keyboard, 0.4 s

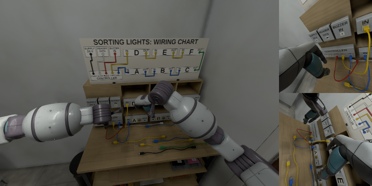R 34 419 520, 19 92 34, -80 -5 59, 69, tips 22 -3 153, 21 118 154, 9 55 93. L -237 514 499, -2 99 15, 65 13 -75, 10, tips 21 -36 153, 24 -80 155, 9 -54 92. Base. Head 0 29. Camera 695, 0 48 88, 100 0 0

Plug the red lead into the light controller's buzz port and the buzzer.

R> d12 f22 s7 k4 e9 j6 x1 L> d13 f12 w3 i1 q2 l2 x1
